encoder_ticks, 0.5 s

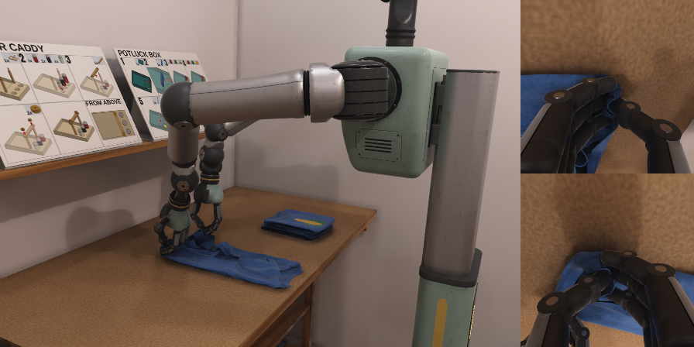R joints 89 6 -122 67 -54 13 -50, 604 -31 857, 1 11 -99, -90 -42 -6, 0, tips 0 -5 143, 23 3 144, 0 12 147, -23 3 144. L joints 85 22 -119 80 -42 -14 -31, 644 102 836, 34 -11 -93, 94 4 34, 0, tips 0 10 144, 23 0 145, 0 -8 148, -23 0 145. Torso joints 805. Base. Camera -193 1138 1363, 45 -86 -22, -88 -47 4
3065,2120,658,2807,1438,2201,1477,0,0,-5,143,23,3,144,0,12,147,-23,3,144,3015,2294,693,2962,1565,1891,1698,0,0,10,144,23,0,145,0,-8,148,-23,0,145,805,0,0,2048

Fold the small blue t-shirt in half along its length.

3069,2156,661,2840,1466,2166,1473,0,0,3,139,23,3,144,0,3,144,-23,3,144,3015,2294,693,2962,1565,1891,1699,0,0,6,142,23,1,145,0,-1,145,-23,2,145,805,0,0,2048
